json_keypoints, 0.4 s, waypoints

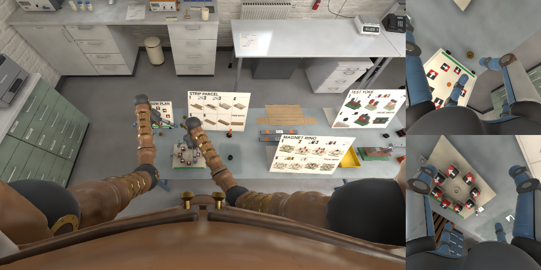R 524 51 104, 0 0 -100, 1 -100 0, 195, tips 0 -110 179, 109 0 179, 0 109 179, -109 0 179. L 646 324 134, 0 0 -100, -100 0 0, 45, tips 0 32 178, 146 0 158, 0 -32 179, -146 0 157. Base. Head 0 63. Camera 100 2 1105, 45 0 -89, 0 -100 0
{"right": {"points": [523.6, 50.7, 223.7, 523.6, 158.7, 104.0, 524.8, -56.7, 103.4], "thumb": [0.0, -110.2, 179.0], "index": [109.2, -0.1, 179.1], "middle": [0.2, 108.9, 179.4], "ring": [-109.2, -0.1, 179.1]}, "left": {"points": [646.2, 323.6, 253.8, 613.7, 323.6, 133.9, 678.3, 323.7, 133.8], "thumb": [0.0, 32.1, 178.4], "index": [145.9, 0.1, 157.7], "middle": [0.0, -32.1, 178.8], "ring": [-145.7, 0.0, 157.5]}, "base": [0.0, 0.0, 0.000], "head": [-0.001, 1.100]}

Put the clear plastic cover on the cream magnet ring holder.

{"right": {"points": [520.8, 36.5, 224.2, 528.0, 133.7, 104.3, 514.4, -60.7, 104.2], "thumb": [0.0, -96.3, 178.7], "index": [96.3, -0.1, 178.7], "middle": [0.2, 96.5, 179.1], "ring": [-96.3, -0.1, 178.7]}, "left": {"points": [646.2, 323.6, 253.7, 613.5, 323.7, 133.8, 678.4, 323.8, 133.7], "thumb": [0.0, 32.2, 178.4], "index": [145.2, 0.1, 157.8], "middle": [0.0, -32.4, 178.7], "ring": [-145.9, 0.0, 158.2]}, "base": [0.0, -0.1, -0.001]}
